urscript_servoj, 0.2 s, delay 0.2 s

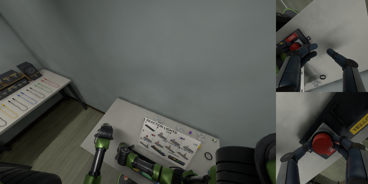R joints -63 -5 82 -35 -54 -118, 297 94 50, -1 -1 -100, -96 -28 1, 48, tips 0 -32 145, 12 34 146, -12 31 146. L joints -10 -19 116 -23 -64 -142, 400 205 179, 0 0 -100, 92 40 0, 25, tips 0 21 145, 12 -20 147, -12 -21 147. Torso joints 841. Base. Camera 108 -4 1024, 66 -4 -75, -6 -100 0
servoj([-1.1015, -0.0822, 1.4298, -0.6192, -0.9379, -2.0552]) # right
rq_move(158) # right
set_thumb([0.000, -0.032, 0.145]) # right
set_index([0.012, 0.034, 0.146]) # right
set_middle([-0.012, 0.031, 0.146]) # right
servoj([-0.1730, -0.3308, 2.0291, -0.4077, -1.1216, -2.4867]) # left
rq_move(205) # left
set_thumb([0.000, 0.021, 0.145]) # left
set_index([0.012, -0.020, 0.147]) # left
set_middle([-0.012, -0.021, 0.147]) # left
set_torso([0.841])
set_base([0.000, 0.000, 0.0000])

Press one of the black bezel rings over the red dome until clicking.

servoj([-1.1031, -0.0890, 1.4506, -0.6145, -0.9510, -2.0635]) # right
rq_move(188) # right
set_thumb([0.000, -0.012, 0.140]) # right
set_index([0.012, 0.015, 0.142]) # right
set_middle([-0.012, 0.016, 0.143]) # right
servoj([-0.1728, -0.3305, 2.0305, -0.4073, -1.1231, -2.4876]) # left
rq_move(206) # left
set_thumb([0.000, 0.022, 0.146]) # left
set_base([0.000, 0.000, 0.0001])
